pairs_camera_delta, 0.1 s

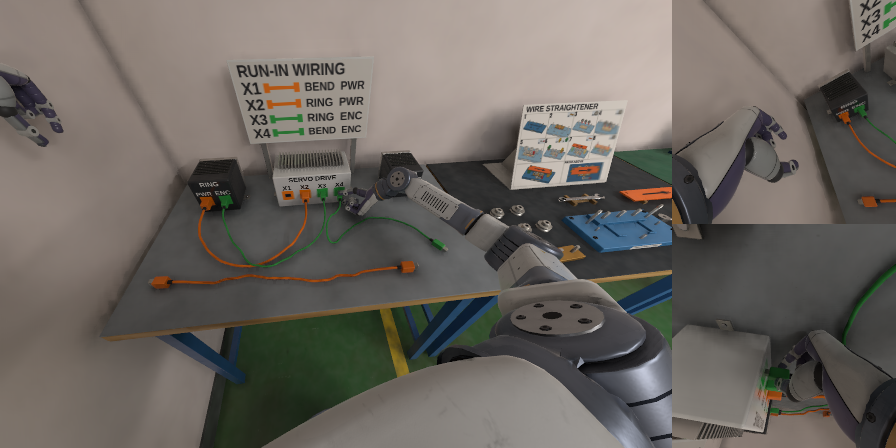R 22 -94 780, -91 -24 35, 1 81 59, 5, tips 12 32 124, 16 58 126, 7 46 63, -11 43 56, -22 42 51. L -528 -169 409, 0 70 72, 30 68 -66, 23, tips 15 -21 125, 15 -73 126, 6 -44 74, -10 -40 66, -21 -39 59. Base. Head -26 46. Camera 541, 0 -70 -72

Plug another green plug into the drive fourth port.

R: position x=+1 y=-2 z=+2 rotation rx=+0.0 ry=+0.1 rz=+0.1 grip=-5 thumb thumb_x=+9 thumb_y=+39 thumb_z=-19 index index_x=+8 index_y=-38 index_z=-22 middle middle_x=+0 middle_y=+0 middle_z=+0 ring ring_x=+0 ring_y=+0 ring_z=+0 little little_x=+0 little_y=+0 little_z=+0 | L: position x=+0 y=+0 z=+1 thumb thumb_x=+0 thumb_y=+0 thumb_z=+0 index index_x=+0 index_y=+0 index_z=+0 middle middle_x=+0 middle_y=+0 middle_z=-1 little little_x=+0 little_y=+0 little_z=+0 | base forward=+0 left=+0 turn_left=+0.0
